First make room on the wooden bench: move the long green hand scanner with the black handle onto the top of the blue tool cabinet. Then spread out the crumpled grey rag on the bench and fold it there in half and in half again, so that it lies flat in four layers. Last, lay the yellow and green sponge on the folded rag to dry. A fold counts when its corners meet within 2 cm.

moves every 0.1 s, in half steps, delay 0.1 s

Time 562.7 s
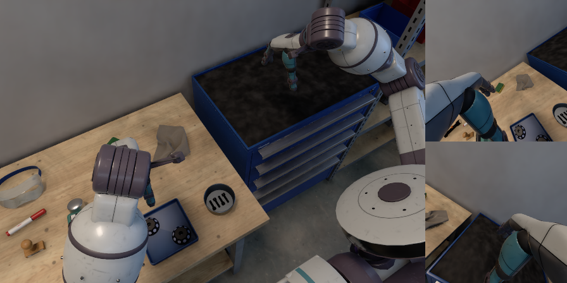C555 R546675442500600500451500587119t521487652i530630654m506630655e649688443 L446666342499600500549500413119t521514652i530370654m506370654e431700255

hold
R506500501 L492506499500496500500t500497501i500503501m500504500
R516500501e524492496 L479514495502488499500t500493501i500507501m500507500e507494468
R526500502e543482492 L466522490502478496500t500490501i500510501m500510500e508498453
R536498499e555476488 L457528484502470496500t500489500i500511500m500511500e508504453
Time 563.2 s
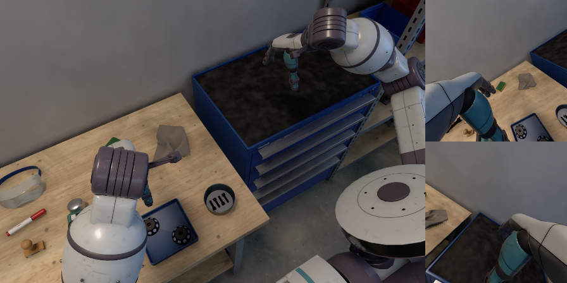C555 R549676443500600500451500587119t521487652i530630654m506630655e654686443 L442668342501600500556500417109t522507653i530378655m506377654e432700250

R543498502e566476486 L451534483502466496500t500490500i500510500m500511500
R549498504e571476482 L447538484502466496500t500489500i500510500m500511500
R552498505e575476479 L445538485502466496500t500489500i500510500m500511500
R554498504e572478477 L447538484503466498500t500489500i500511500m500511500
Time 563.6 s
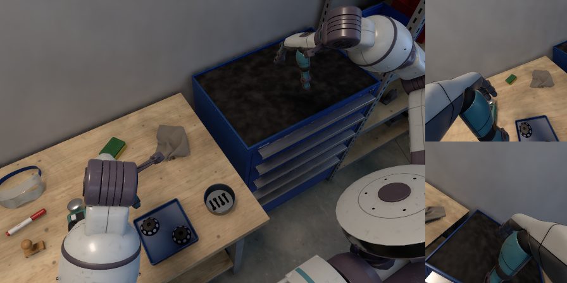C555 R559675443500600500451500587119t521487652i530630654m506630655e669680439 L431676338505600502575498434082t522494653i530391655m506390654e434702240

R557500504e570484475 L447538484503464498500t500489500i500511500m500511500
R557500504e563494478 L447536484502464496500t500496500i500502500m500501500
R556498502e558504481 L446536486502466496500t501485499i500508499m500505499
R555498505 L446538486502466496500t500501500i500502500m500502500
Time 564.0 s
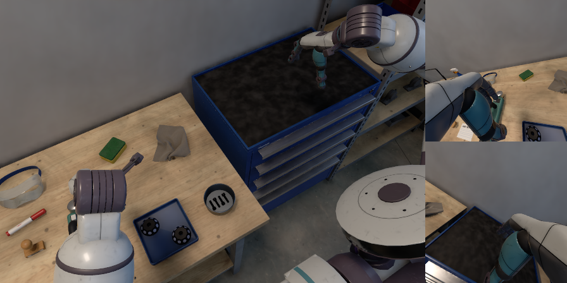C555 R571675444500600500451500587119t521487652i530630654m506630655e683679434 L420684335507600506590496457064t522483653i530399655m506398654e436704233

R557500504 L447538484502464496500t500501500i500501500m500501500
R555500505 L447536484500464497500t499504500i500499500m500501500
R554498504 L448538485500466497500m500501500
R554500504 L448540485502466496500
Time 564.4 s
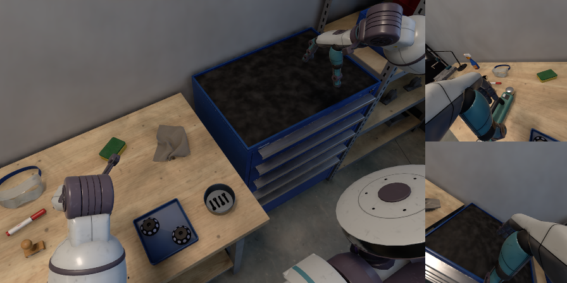C555 R583675445500600500451500587119t521487652i530630654m506630655e693682430 L408692332509599510598493482061t521483653i530402654m506401654e438705230

R554500504 L450540484503464498500
R556498502 L451542486502464499500
R554498504 L454544486500466497500
R549500504e540508477 L455546488502466496500
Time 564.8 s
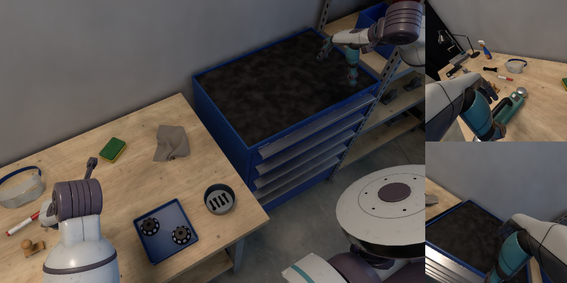C555 R595675445500600500451500587119t521487652i530630654m506630655e703686426 L397701329509599514599490508060t521483653i530402654m506401654e438706228

R542500504e538508478 L456546487502466496500
R536498502 L459544487502468496500
R527500500 L466536490500472497500
R521500502 L477528494499480498500
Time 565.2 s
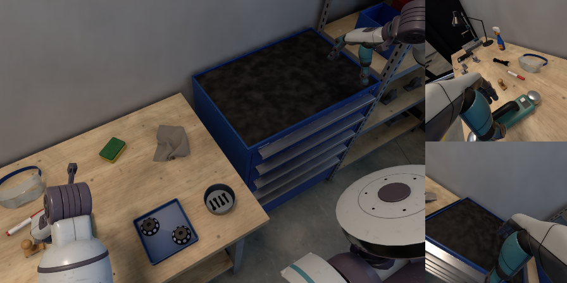C555 R603675446500600500451500587119t521487652i530630654m506630655e710687422 L388711326509598518594486531060t521483653i530402654m506401654e438707228

R514500502 L486516498500490500500
R506500501
hold
hold
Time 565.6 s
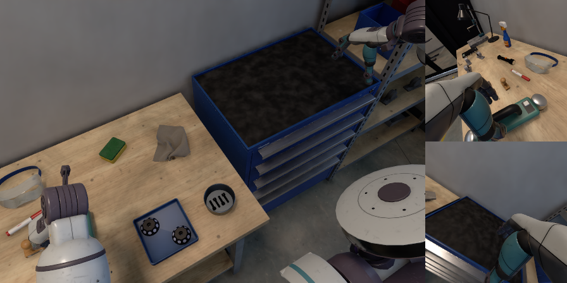C555 R605675446500600500451500587119t521487652i530630654m506630655e711688421 L387713326508598518592486535060t521483653i530402654m506401654e438707228

L500504500
L497518500t500496500i500504500m500503500
L496534498500498500500t500495500i500505500m500505500
L497542495
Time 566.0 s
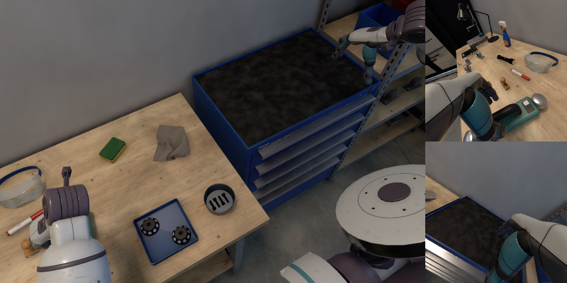C555 R605675446500600500451500587119t521487652i530630654m506630655e711688421 L386716326508598518592486536055t521480653i530405654m506404654e439707226

L498544497500500500500t500500501i501500500m500499500
L500544500t500493500i500505500m500502500
L500540500t500500501i500501500m500501500
L500538500t500497499i500502500m500501500
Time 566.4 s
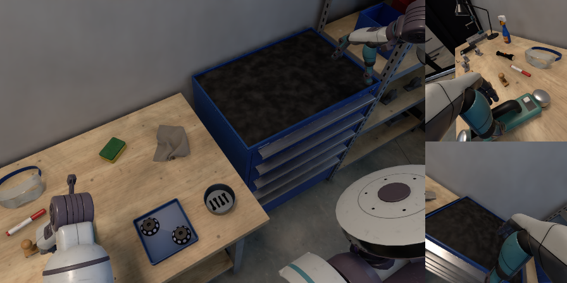C555 R605675446500600500451500587119t521487652i530630654m506630655e711688421 L386726326508598518592486536047t521475653i530409654m506406654e441707223

L500532500t500501500i500499500m500501500
L500518500
hold
hold
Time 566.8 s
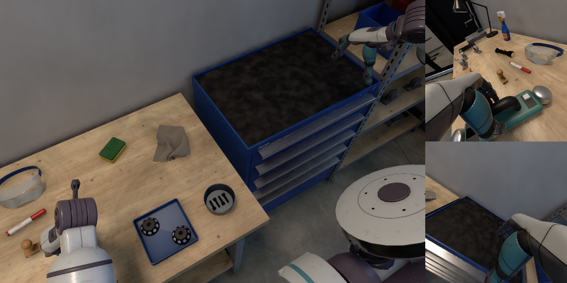C555 R605675446500600500451500587119t521487652i530630654m506630655e711688421 L386730326508598518592486536048t521477653i530408654m506407654e441707221

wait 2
Lt500496500i500503500m500503500
Lt500494500i500505500m500504500
Lm500504500
Lt500495500i500505500m500504500
